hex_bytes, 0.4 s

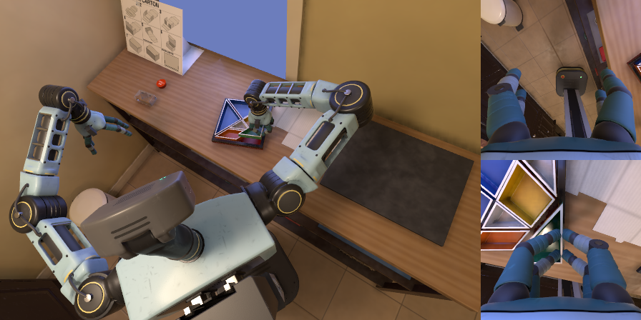R -43 878 534, 1 100 0, 97 -1 -24, 0, tips 18 -6 130, 19 7 131, -19 7 130, -19 -6 130. L -561 694 433, 0 100 0, 88 0 47, 112, tips 19 66 131, 19 -66 131, -19 -66 131, -19 66 131. Base. Camera 963, -13 90 42, 99 15 0

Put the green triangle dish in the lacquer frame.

7EC7CD8287F68027F0FFF8007F280F8008008008007F97F4800800800800800800800800800000800800800800800800800800800800800800800800800
